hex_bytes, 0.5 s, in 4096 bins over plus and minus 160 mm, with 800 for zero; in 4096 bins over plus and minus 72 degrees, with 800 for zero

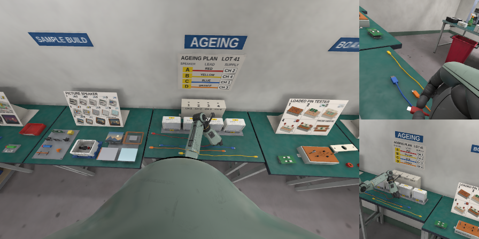R 280 834 397, 33 93 17, 49 -2 -87, 0, tips 23 41 128, 25 67 131, 8 53 78, -13 51 69. Base. Camera 1676, 0 82 58, 100 0 0

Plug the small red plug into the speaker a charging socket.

67E6645979537D7458FF48008008008008008008008067F38008077F4800800800
